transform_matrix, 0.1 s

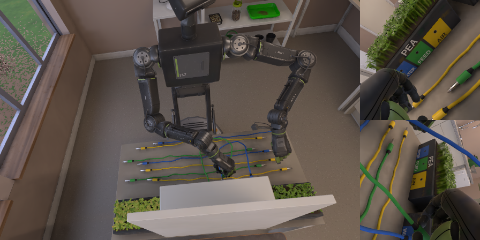R 539 98 90, 45 -9 -89, 29 95 5, 2, tips 19 34 108, 18 57 108, 6 45 63, -10 42 56, -22 42 51. L 457 372 59, 1 18 -98, -100 5 0, 12, tips 18 -28 106, 18 -66 108, 6 -44 74, -10 -41 66, -22 -39 60. Base. Camera 830 -43 1035, -56 -4 -83, 7 99 -10
right matrix: -0.845 0.295 0.446 0.539 0.285 0.954 -0.089 0.098 -0.452 0.052 -0.891 0.090; gripper: 0.002; thumb: 0.019 0.034 0.108; index: 0.018 0.057 0.108; middle: 0.006 0.045 0.063; ring: -0.010 0.042 0.056; little: -0.022 0.042 0.051
left matrix: -0.053 -0.999 0.015 0.457 -0.981 0.054 0.185 0.372 -0.185 -0.005 -0.983 0.059; gripper: 0.012; thumb: 0.018 -0.028 0.106; index: 0.018 -0.066 0.108; middle: 0.006 -0.044 0.074; ring: -0.010 -0.041 0.066; little: -0.022 -0.039 0.060
base: 0.000 0.000 0.000

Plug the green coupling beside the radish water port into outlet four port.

right matrix: -0.881 0.211 0.423 0.527 0.197 0.977 -0.079 0.091 -0.431 0.014 -0.902 0.122; gripper: 0.000; thumb: 0.020 0.055 0.093; index: 0.023 0.038 0.095; ring: -0.010 0.044 0.055; little: -0.021 0.042 0.050
left matrix: -0.053 -0.999 0.015 0.457 -0.981 0.055 0.185 0.372 -0.185 -0.005 -0.983 0.059; thumb: 0.017 -0.028 0.106; index: 0.017 -0.065 0.107; little: -0.021 -0.039 0.060
